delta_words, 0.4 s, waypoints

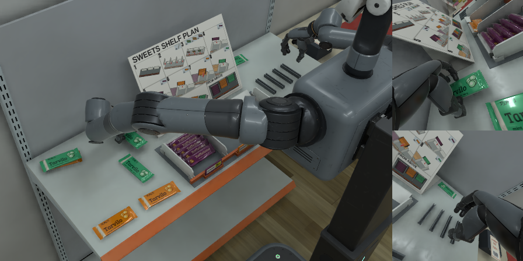R 395 1040 1382, 0 100 0, -66 0 75, 42, tips 17 17 124, 26 76 125, 6 76 125, -13 40 67. L -193 1161 1067, 0 100 2, -54 1 -84, 24, tips 16 -19 108, 26 -74 109, 6 -45 64, -14 -43 57. Base. Camera 1194, 2 73 69, 100 -3 0

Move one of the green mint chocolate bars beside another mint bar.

R away 1 open 1t500500500i501500500m500500500r500500499 L right 2 down 14 tipnear 3 ccw 1 close 15t501491498i499508497m500500500r500500500 B500500500
